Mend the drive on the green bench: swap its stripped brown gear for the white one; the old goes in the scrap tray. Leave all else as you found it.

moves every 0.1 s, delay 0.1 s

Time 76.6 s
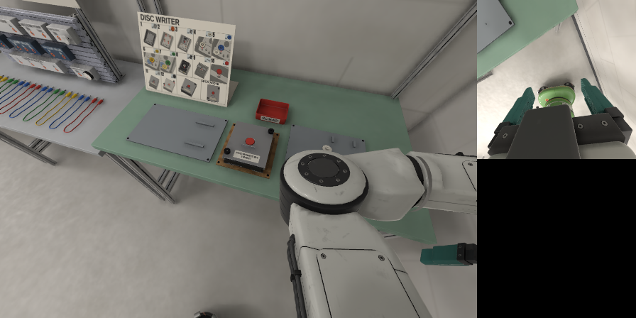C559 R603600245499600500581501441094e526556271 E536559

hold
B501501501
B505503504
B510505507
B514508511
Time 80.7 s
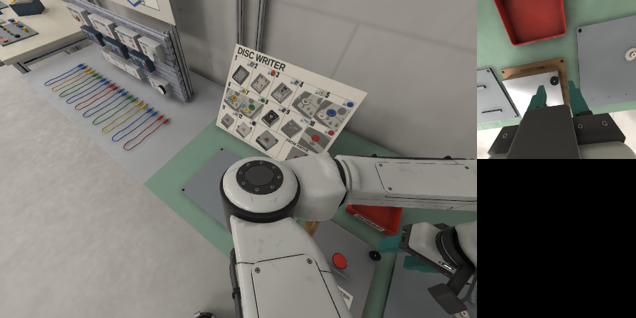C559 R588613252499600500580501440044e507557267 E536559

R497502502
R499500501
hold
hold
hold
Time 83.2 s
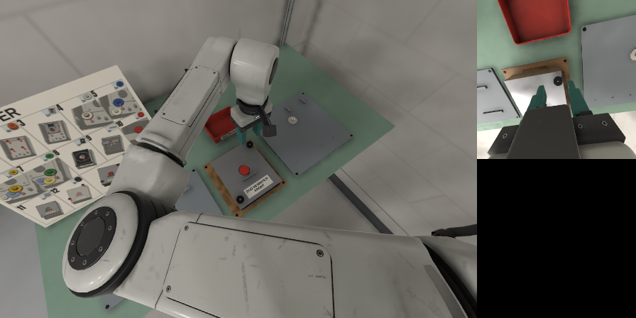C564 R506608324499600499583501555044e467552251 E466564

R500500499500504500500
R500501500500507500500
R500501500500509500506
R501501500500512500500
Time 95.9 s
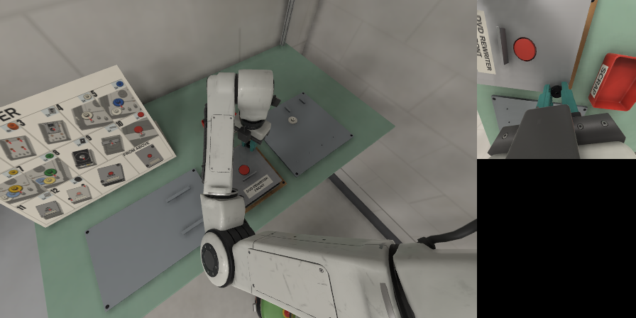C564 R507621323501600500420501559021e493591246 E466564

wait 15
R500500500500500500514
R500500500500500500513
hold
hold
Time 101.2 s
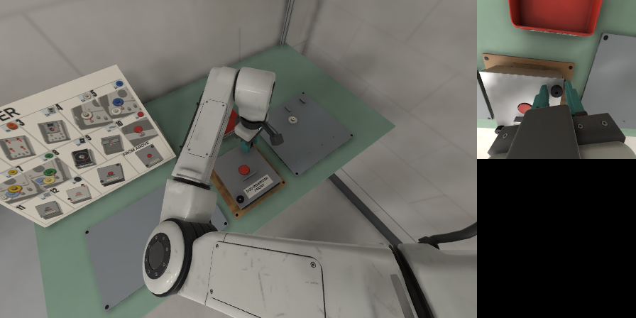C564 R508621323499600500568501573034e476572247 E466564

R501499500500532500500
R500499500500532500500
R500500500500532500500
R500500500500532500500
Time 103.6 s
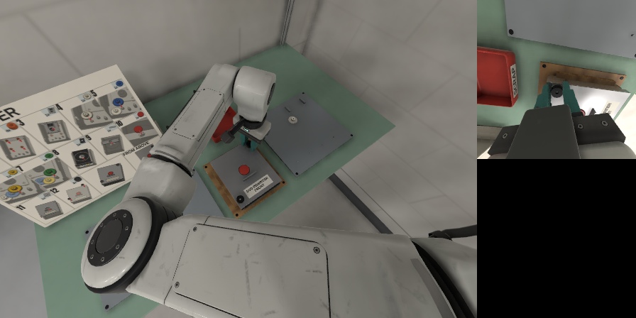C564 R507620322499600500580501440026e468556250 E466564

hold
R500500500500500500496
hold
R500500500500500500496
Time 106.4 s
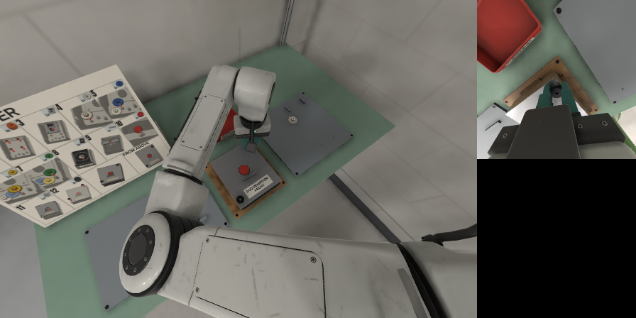C564 R508620323499600500599501517021e472566248 E466564

R500500500500459500500
R500500500500459500500
R500500500500459500500
R500500500500458500500
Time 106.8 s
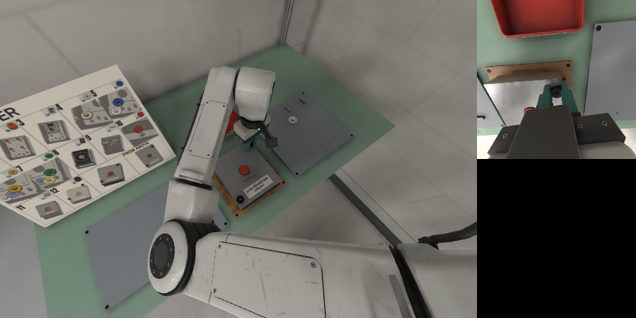C564 R507620323499600499572501570021e478574247 E466564

R500500500501458500500
R500500500501459500500
R500500500500459500500
R500500500500459500500
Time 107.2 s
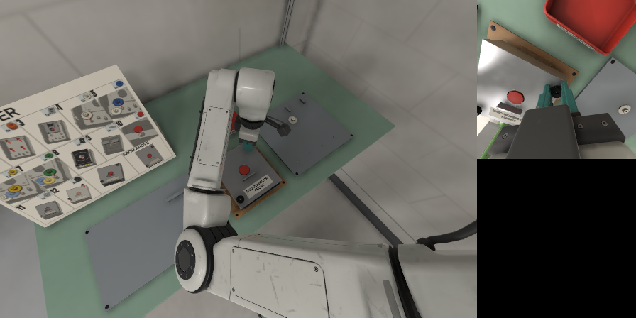C564 R507620323500600499520501598021e484583246 E466564

R500500500500459500500
R500500500500458500500
R500500500500458500500
R500500500501459500500
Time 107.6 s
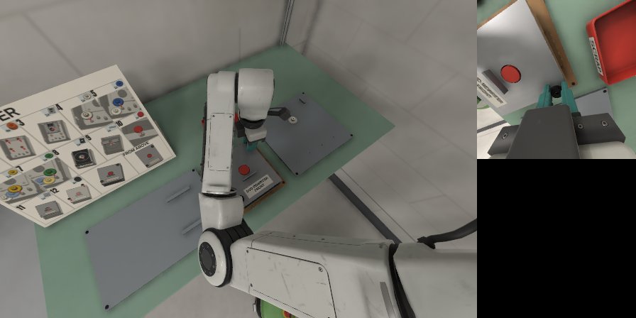C564 R507620323500600499461501592021e492591247 E466564

R500500500501459500500
R500500500500466500500
R500500500500482500500
hold
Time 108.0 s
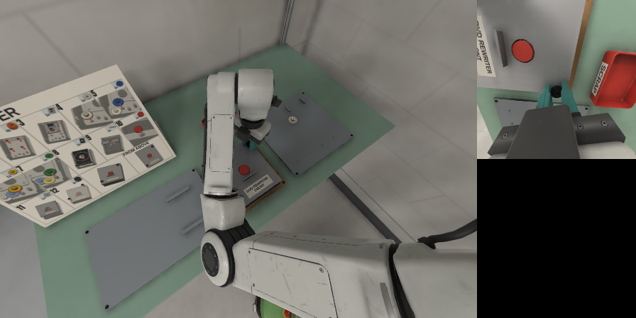C564 R507620323501600500420501561021e494592247 E466564

hold
R500500500500500500500
hold
R500499500e495496500
Re493494499
R500500500e501500500
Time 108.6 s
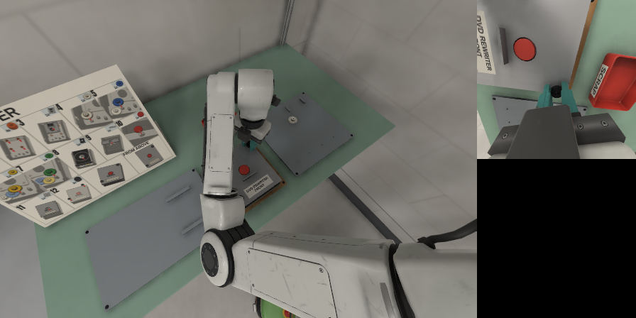C564 R507620323501600500420501559021e493591246 E466564

Re501501500
hold
hold
hold
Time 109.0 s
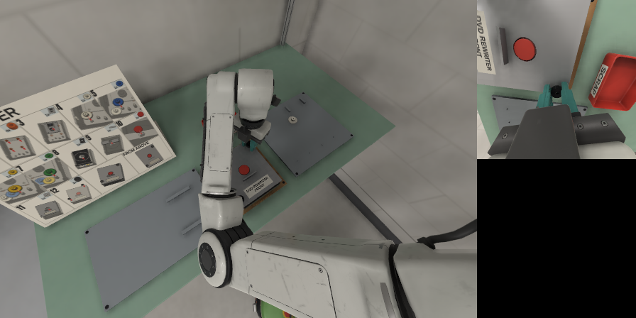C564 R507620323501600500420501559021e492590246 E466564

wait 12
R500500500500500500514
R500500500500500500513
hold
hold
hold
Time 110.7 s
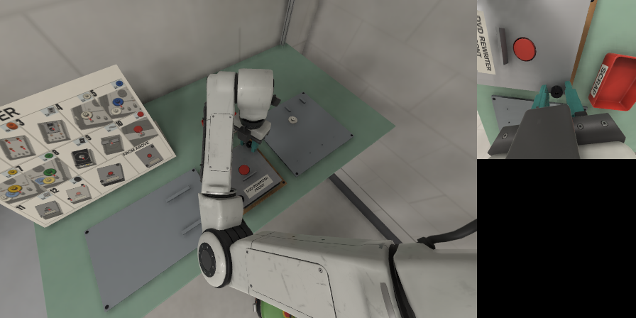C564 R507620323501600500420501559035e492590246 E466564

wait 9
R500499500
hold
Re497497500
hold
R500499500e495495499
Re494495499
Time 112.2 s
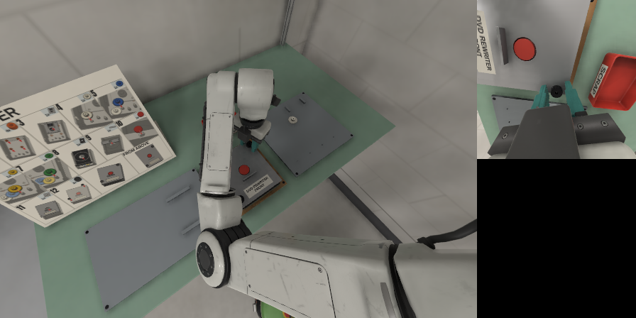C564 R507620323501600500420501559034e492590246 E466564

hold
hold
hold
R500500500500507500500
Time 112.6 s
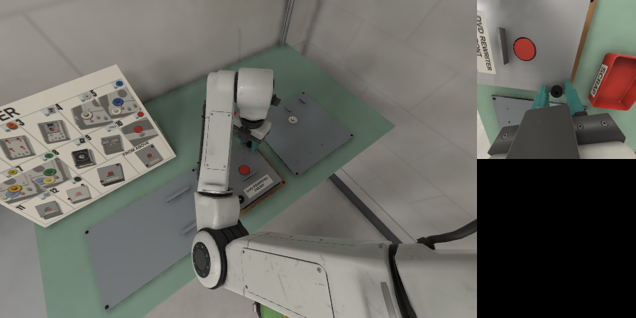C564 R507620323501600500420501559034e490588246 E466564

R501500500500519500500
R500499500500529500500
R500499499500532500500
R500500499500532500500
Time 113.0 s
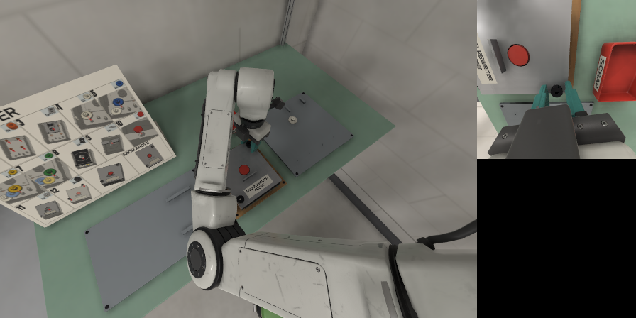C564 R507620323500600499436501577034e488586246 E466564

R501500500500532500500
R500499500500532500500
R500500500500532500500
R500500500500532499500
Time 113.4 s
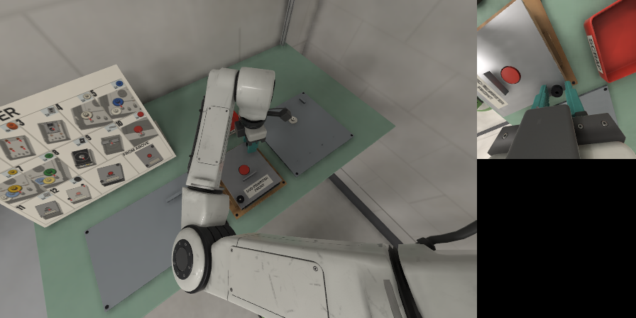C564 R507620323500600499477501597034e483581246 E466564

R500500500500532500500
R500499500500532500500
R501499500500532500500
R500499500500532500500
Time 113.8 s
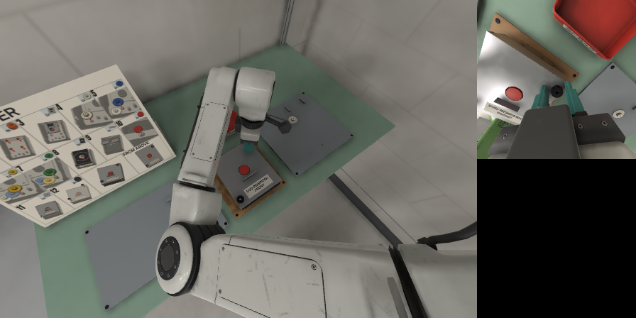C564 R507620323500600499523501597034e479576246 E466564

R500500500500532500500
R500500500500532500500
R500500500500532500500
R500500500500532500500
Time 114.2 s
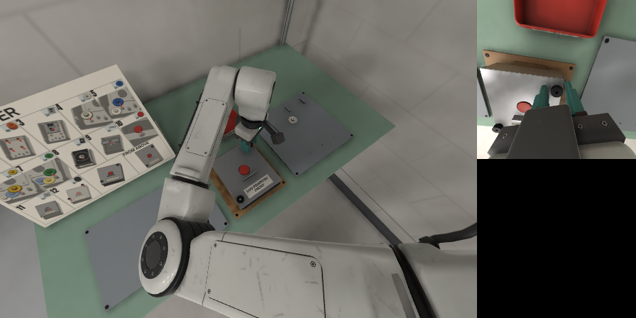C564 R508620323499600500564501576034e475570247 E466564

R500499500500532500500
R500499500500532500500
R500499500500532500500
R500500500500532500500
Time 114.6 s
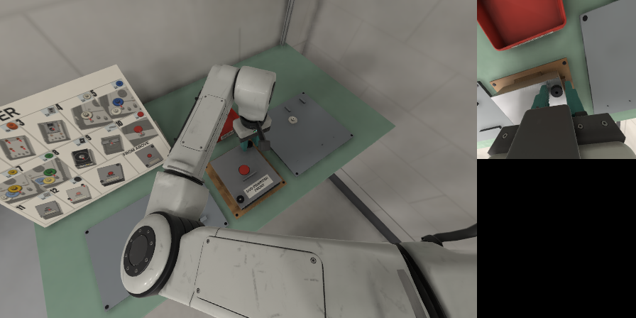C564 R508620323499600500592501539034e472565248 E466564

R500500500500532500500
R500500500500532500500
R500500499500532500500
R500499500500532500500
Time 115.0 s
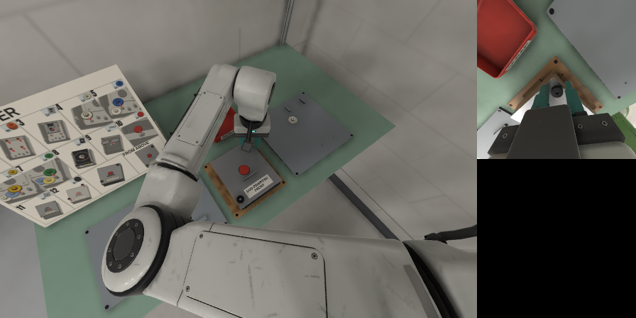C564 R508620323499600500600501494034e470560249 E466564

R500499500500532500500
R501500500500532500500
R501500500500525500500
hold
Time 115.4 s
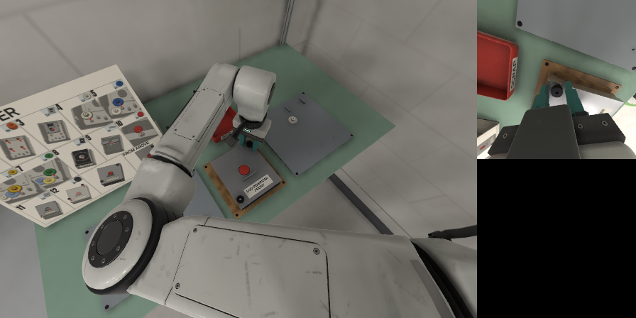C564 R507620323499600501586501450034e468556250 E466564

R500499500500503500500
hold
hold
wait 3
R500500500500500500496
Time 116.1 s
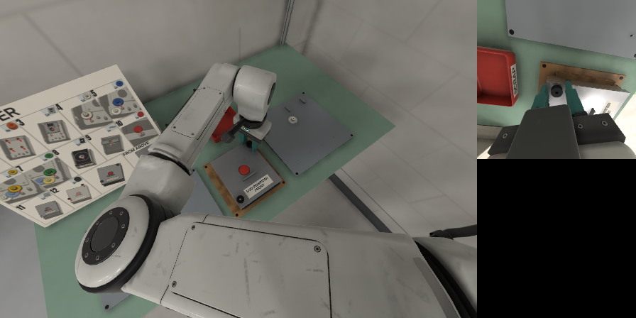C564 R507620323499600501580501441034e468555250 E466564

hold
hold
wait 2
R500500500500500500496
hold
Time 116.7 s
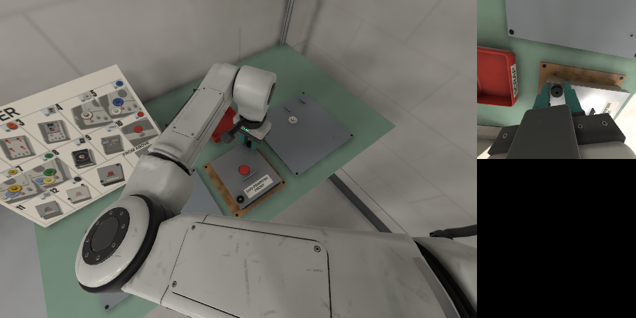C564 R507620323499600501580501441026e468555250 E466564

R500500500500500500496
hold
R500499500500500500496
hold
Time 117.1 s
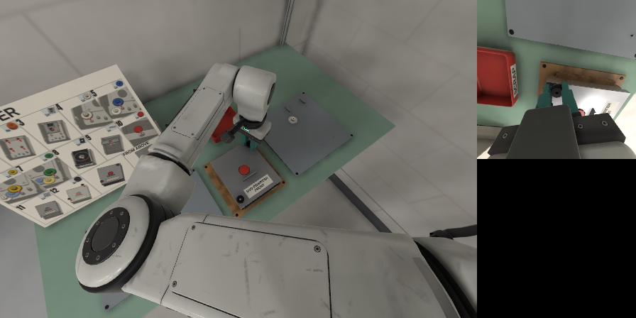C564 R507620323499600501580501441022e468555250 E466564

R500499500500500500496
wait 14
R500499500500491500500
R500499500500475500500
R500499500500463500500
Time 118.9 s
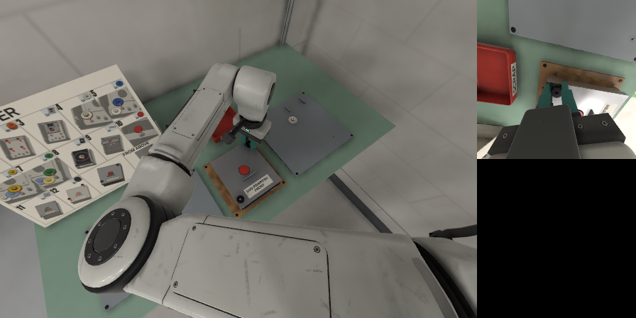C564 R508620323499600500586501448021e468555250 E466564

R500499500500459500500
R500499499500459500500
R500499499500459500500
R500499499500459500500
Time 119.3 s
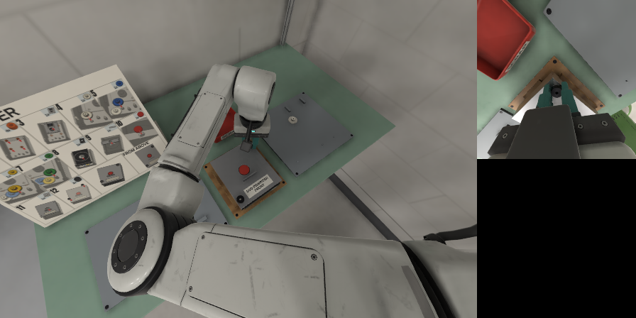C564 R508620323499600500600501504021e471562248 E466564

R500499500500458500500
R500499500500458500500
R500499500500459499500
R500499500500459500500
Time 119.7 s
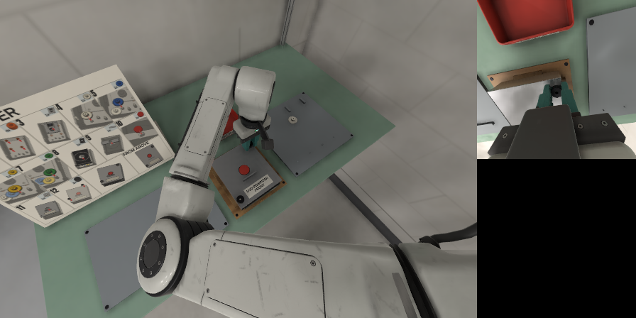C564 R507620323499600499580501560021e475571247 E466564

R500499500500459500500
R500499500500458500500
R500499500500458500500
R500499500500459500500
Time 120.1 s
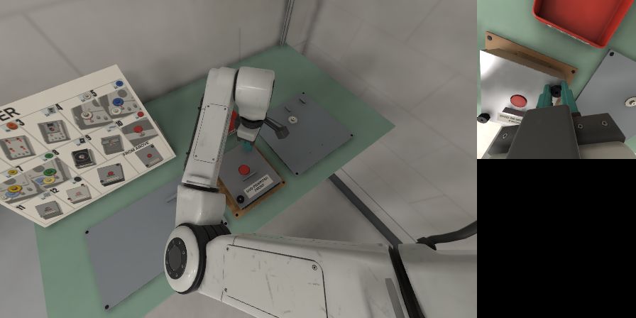C564 R507620323500600499533501595021e481579246 E466564

R500499500500459500500
R500499500500459500500
R500499500501459500500
R501499500501459500500
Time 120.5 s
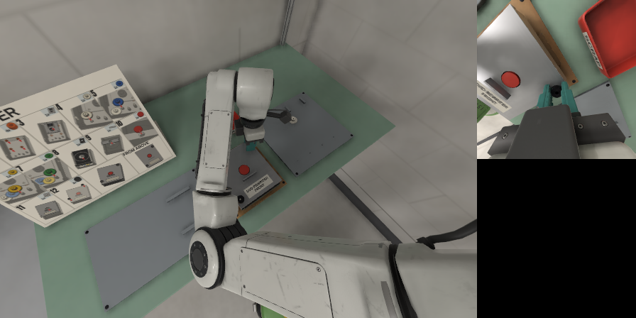C564 R507620323500600499474501597021e489587247 E466564

R501499500500458500500
R501500500500458500500
R500500500500468500500
R500500500500484500500
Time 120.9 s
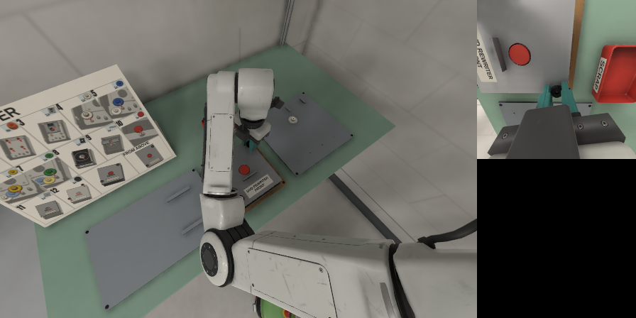C564 R507620323501600500425501566021e493591247 E466564

hold
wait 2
R500499500
R500499500500500500500e495495500
R500498500e492493500
